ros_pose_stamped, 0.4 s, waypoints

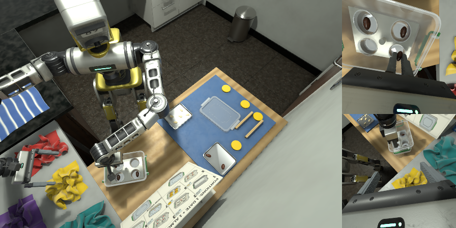R 511 -226 199, -1 71 -71, 100 1 0, 110. L 498 -15 54, 0 0 -100, 1 -100 0, 14. Base. Camera 725 230 960, -45 6 -89, 15 99 -1
right_pose: {position: {x: 0.5106, y: -0.2263, z: 0.1989}, orientation: {x: -0.649, y: -0.657, z: -0.269, w: 0.272}}
right_gripper: {position: 0.1100}
left_pose: {position: {x: 0.4985, y: -0.0153, z: 0.0543}, orientation: {x: -1.000, y: -0.004, z: -0.001, w: 0.002}}
left_gripper: {position: 0.0136}
base: {forward: 0.0000, left: 0.0000, turn_left: 0.000}

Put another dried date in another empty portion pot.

right_pose: {position: {x: 0.5105, y: -0.2264, z: 0.1989}, orientation: {x: -0.649, y: -0.657, z: -0.269, w: 0.272}}
left_pose: {position: {x: 0.4984, y: -0.0154, z: 0.0511}, orientation: {x: -1.000, y: -0.004, z: -0.002, w: 0.001}}
left_gripper: {position: 0.0115}
base: {forward: -0.0001, left: 0.0000, turn_left: 0.000}
